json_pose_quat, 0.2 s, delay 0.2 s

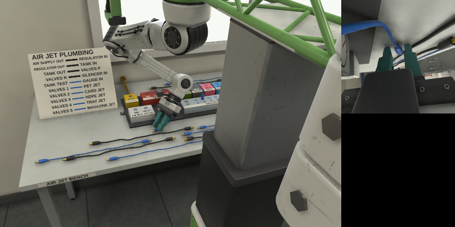R 485 41 19, -30 60 -74, -89 -45 0, 24. Base. Camera -425 304 755, 77 -27 -57, -32 -95 2
{"arm": {"position": [0.485, 0.041, 0.019], "rotation": [0.189, -0.794, 0.490, 0.306], "gripper": 0.024}, "base": [0.000, 0.000, 0.000]}

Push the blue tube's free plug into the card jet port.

{"arm": {"position": [0.484, 0.041, 0.019], "rotation": [0.187, -0.796, 0.487, 0.307], "gripper": 0.000}}
